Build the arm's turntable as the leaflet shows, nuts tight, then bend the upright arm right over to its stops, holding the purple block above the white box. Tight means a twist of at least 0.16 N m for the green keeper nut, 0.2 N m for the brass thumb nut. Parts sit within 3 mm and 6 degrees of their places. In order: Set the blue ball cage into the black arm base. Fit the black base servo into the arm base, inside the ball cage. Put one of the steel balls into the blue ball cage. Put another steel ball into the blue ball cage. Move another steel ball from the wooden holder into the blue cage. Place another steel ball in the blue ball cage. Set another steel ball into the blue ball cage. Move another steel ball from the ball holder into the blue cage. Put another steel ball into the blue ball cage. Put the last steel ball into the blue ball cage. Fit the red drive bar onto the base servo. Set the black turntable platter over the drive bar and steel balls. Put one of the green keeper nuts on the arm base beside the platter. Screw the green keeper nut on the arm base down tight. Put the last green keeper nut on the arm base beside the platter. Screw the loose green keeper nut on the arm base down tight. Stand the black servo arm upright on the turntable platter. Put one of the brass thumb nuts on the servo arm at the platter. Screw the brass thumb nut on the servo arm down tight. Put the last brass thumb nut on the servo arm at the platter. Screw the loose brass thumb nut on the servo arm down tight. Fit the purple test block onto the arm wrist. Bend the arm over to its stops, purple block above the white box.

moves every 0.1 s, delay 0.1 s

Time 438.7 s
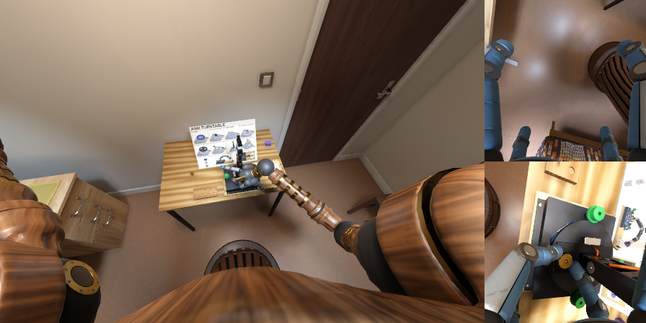C557 R501721362462589523536491593021t500481680i646500657m500521680r355500659e603665273 L336641201500600500519500598195t500610679i610500679m500390679r390500679e351567302

Rt500519487i493500506m500471481r506500505
Rt500521486i492500506m500469479r509500508
Ri492500506r509500507
Ri492500506r508500506
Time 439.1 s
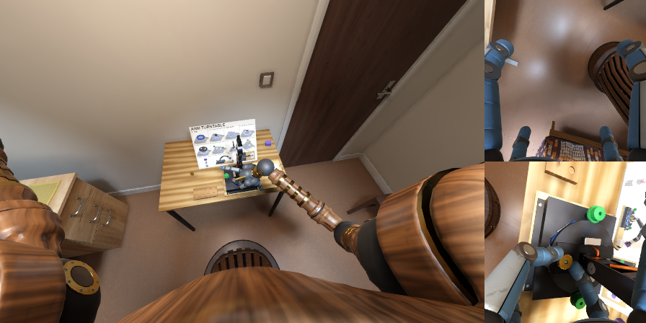C557 R501722362462589523536491593018t500483678i638500664m500520678r362500664e603665273 L336641201500600500519500598195t500610679i610500679m500390679r390500679e351567302

Rt500520488i492500505r506500504
Ri492500505
R501499499500501501500i492500505r500501500
R501498499500506501500i492500505r498500498
